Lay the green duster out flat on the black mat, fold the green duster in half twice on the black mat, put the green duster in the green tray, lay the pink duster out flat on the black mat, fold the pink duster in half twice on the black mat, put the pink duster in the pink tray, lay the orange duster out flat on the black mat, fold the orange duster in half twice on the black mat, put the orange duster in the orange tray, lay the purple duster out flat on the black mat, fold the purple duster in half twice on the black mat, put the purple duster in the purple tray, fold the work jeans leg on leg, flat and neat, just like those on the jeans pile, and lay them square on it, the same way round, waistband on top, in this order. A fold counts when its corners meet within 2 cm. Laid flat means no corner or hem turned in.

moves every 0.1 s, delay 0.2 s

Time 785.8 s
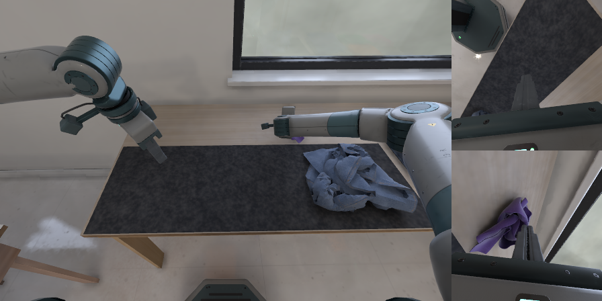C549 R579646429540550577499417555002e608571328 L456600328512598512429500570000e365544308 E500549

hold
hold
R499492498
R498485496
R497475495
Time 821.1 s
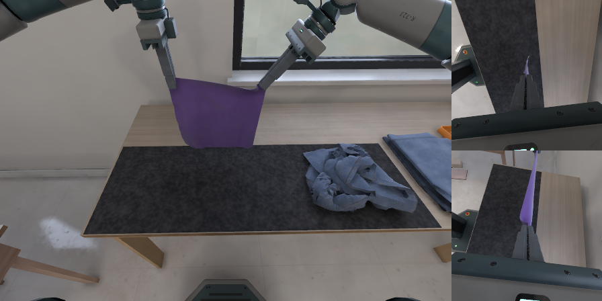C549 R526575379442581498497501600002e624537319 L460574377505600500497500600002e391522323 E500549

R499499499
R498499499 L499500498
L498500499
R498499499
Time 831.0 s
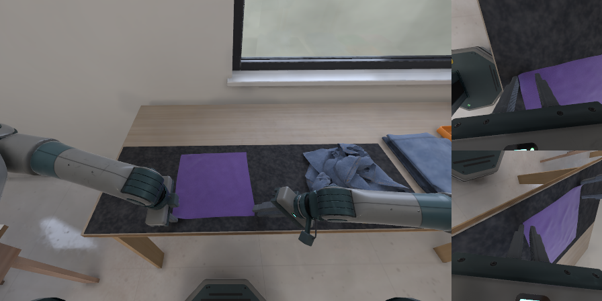C549 R526656317445579526429439535014e647593283 L456658315503598518498482598040e372573313 E500549

hold
R504496500498502497500 L499494498498500500500
R507493502495504494500e496491516 L499488498496500500500
R509487506492508491500 L498481499495500500500
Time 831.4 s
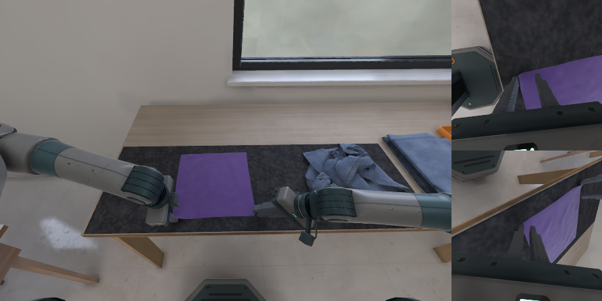C549 R526656317445579526429439536014e647593283 L456658315503599517498483599040e372573313 E500549

R510484509489510489500 L497478500493500500500
R508481512488513489500 L496477503494500499500
R506481514488515490500 L497478506494500499500
R503482515489517490500 L497479510495500500500
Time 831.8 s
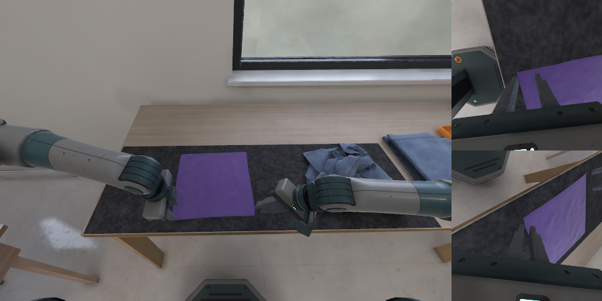C549 R529652320456587523428451548014e643589291 L455652315503599511498489599040e371567313 E500549

R501482517489518490500 L497479515496500500500
R499483519489518490500 L497481522496500500500e498478501
R497484521489517490500 L496483527496500500500
R495484523489517490500 L496486532496500500500
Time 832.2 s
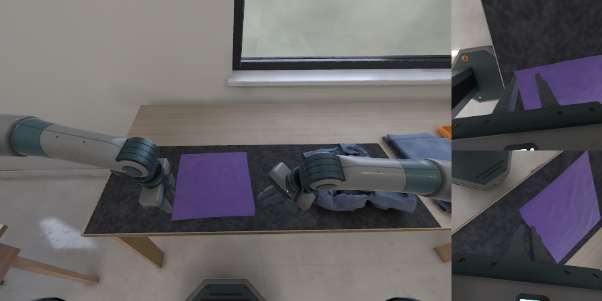C549 R530646325469593518434465567014e635586303 L454645320503600505498495600040e369560313 E500549

R493484524490517490500 L496488534496500500500
R493486521492514492500 L497492530
R494489515494510494500 L497495524498500500500
R496493508496506496500
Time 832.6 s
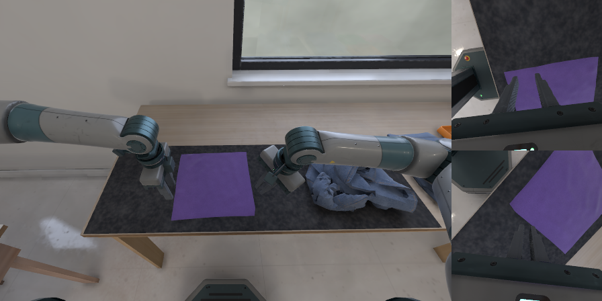C549 R528642333482598512445480581014e625583314 L453642330503600501498499600040e370555313 E500549

R498496503 L499498506
hold
hold
hold
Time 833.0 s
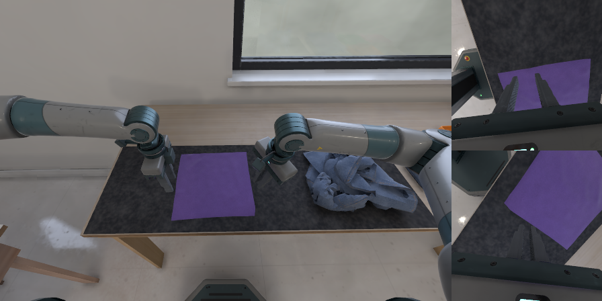C549 R527640335486599509449485584014e621582317 L452641333504600500498500600040e370555313 E500549

R498499509500503500519 L501499510500500500493
R495499519498507498500 L502500521
R491501534497512497500 L502500534500499501500
R488502544495515495500e469494522 L502502544
R486504550494517495500 L501503550501499502500
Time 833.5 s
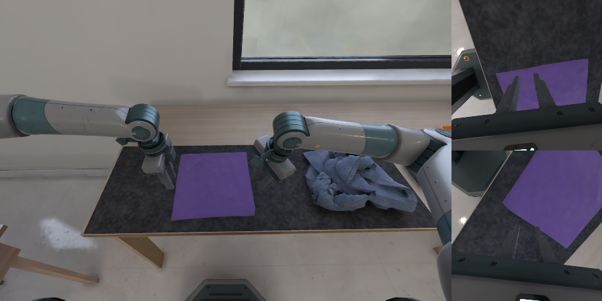C549 R526640339487599509452486587033e618581320 L452641337503600500498500600033e372555315 E500549

R485505552494518494500 L500504552501499502500e521500516
R487507553494519494500 L499503551
R489508554495519494500 L499503550501498501500
R493512554497517496500 L501506549
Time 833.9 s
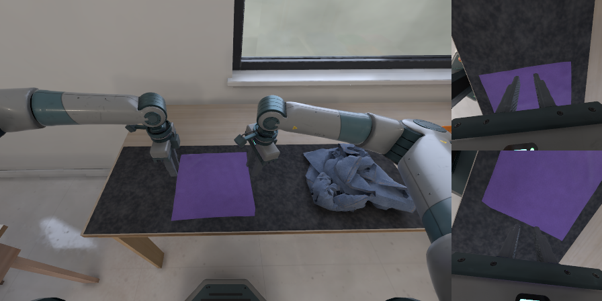C549 R522642354494600503468495595033e605580327 L453642353502600499497501600033e378555319 E500549

R496516553499514497500 L502511548501499501500
R497522551500512499500 L504520545e529512517
R496526548501510499500 L504527541
R497525540501507500500 L504527533
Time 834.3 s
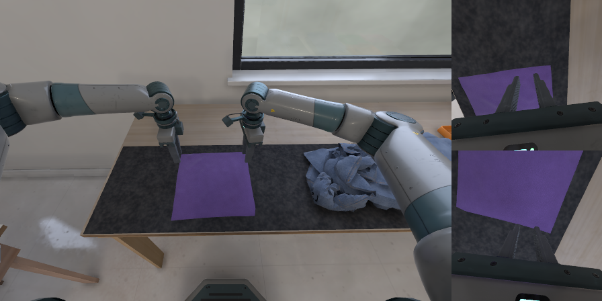C549 R520646371499600499486501599033e594580331 L453645368501600499495501600033e385557324 E500549

R498520530501505500500 L504523524
R499512518 L502514513
L502507506
hold
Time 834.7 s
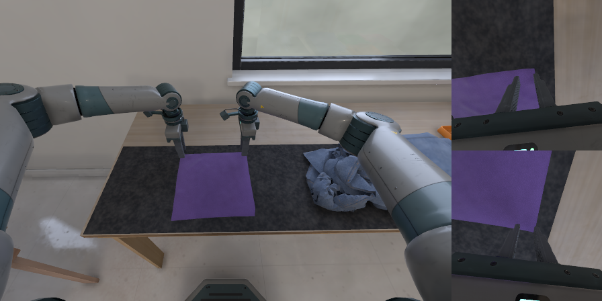C549 R518654383500600498494502600033e587582333 L454653378500600499495501600033e391562327 E500549

R501500500
hold
hold
hold
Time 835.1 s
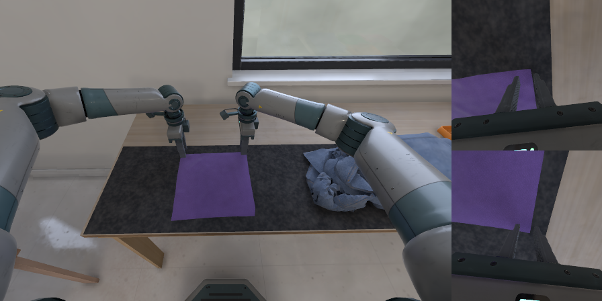C549 R518655385499600499494501600033e587582333 L454655380500600500495500600033e392562327 E500549

hold
R501498499 L501498499
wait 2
R501506498 L501505499
R502513498 L500512499
R502520498 L499519498
R501520499 L499520498
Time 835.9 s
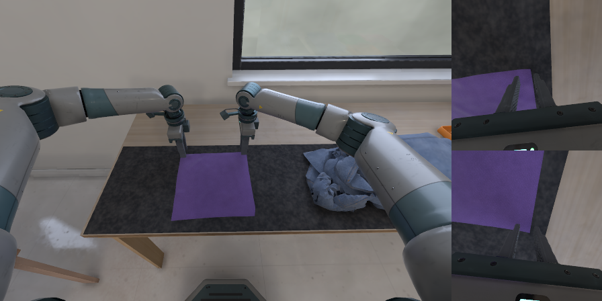C549 R518656385499600499494501600033e587583333 L454655380500600500495500600033e392563327 E500549

R500515499 L499515499
hold
L500502499
hold
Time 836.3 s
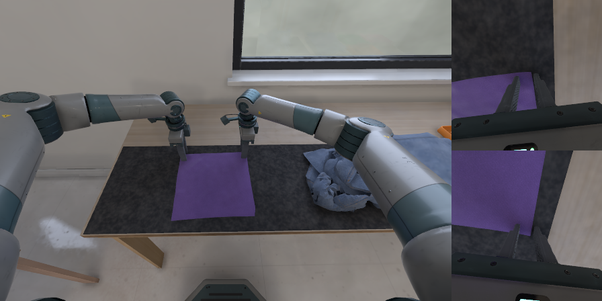C549 R519661385500600499494501600033e586586332 L454661380500600500495500600033e392566327 E500549

hold
R501502499500500500493 L500502499500500500493
hold
hold
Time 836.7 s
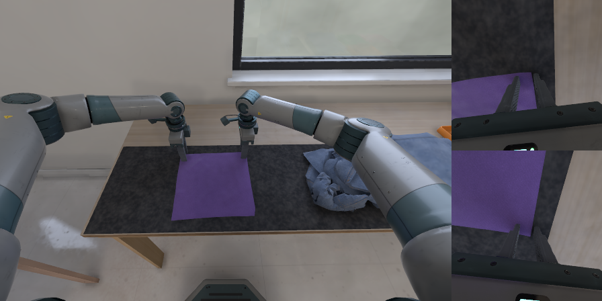C549 R519661385500600499494501600033e586586332 L454661380500600500495500600033e393566327 E500549

R500502499501500500493 L500502500500500500493
hold
R500502499501500500493 L500502500501500500493
hold
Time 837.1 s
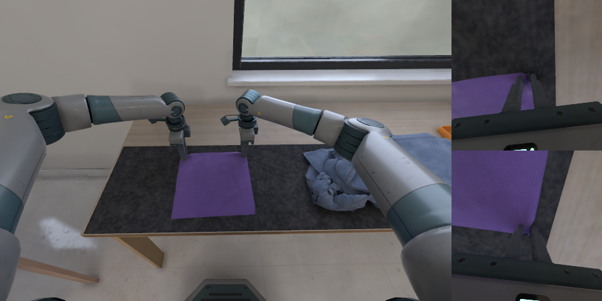C549 R519661385500600499494501600019e586586333 L454661380500600499495501600019e393566328 E500549

R501503500500500500495 L500502500501500500495
hold
R501503500500500500497 L500502500500500500497
hold
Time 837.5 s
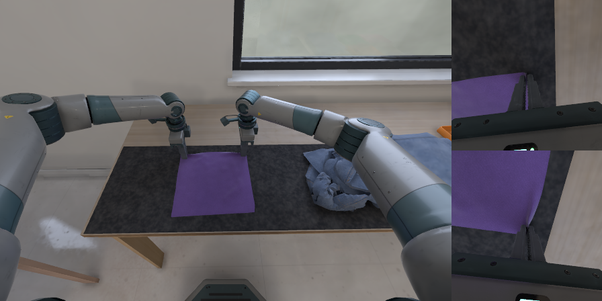C549 R519661385500600500494500600006e586586333 L454661380500600500495500600006e393566328 E500549

hold
hold
R501503500500500500497 L500502500501500500497
hold
hold
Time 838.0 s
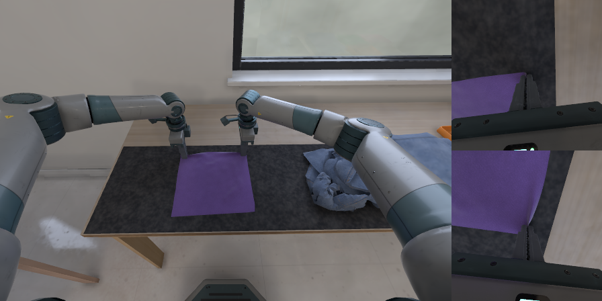C549 R519661385499600499494501600002e586586333 L454661380500600500495500600002e393566328 E500549

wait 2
R501495497501501500500 L500494497
R501487494502501500500 L500486494501500500500
R501476489503500500500 L500474490502500500500e490483497
R501465484503500500500 L501465484503500500500
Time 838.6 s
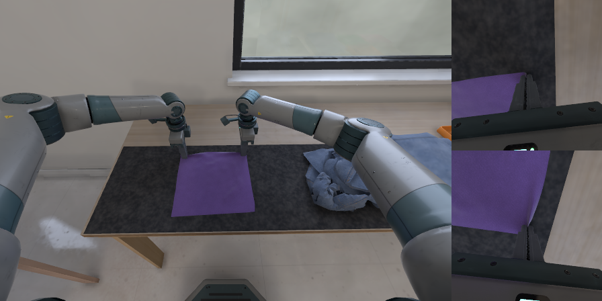C549 R519661385499600500495500600002e587585332 L454661380500600500495500600002e392566327 E500549

R501461478503500500500 L502461478504500500500
R502461475503500500500 L503463474504500500500
R502465472503500500500 L503466471503500500500
R503468470503500500500 L503468468503500500500
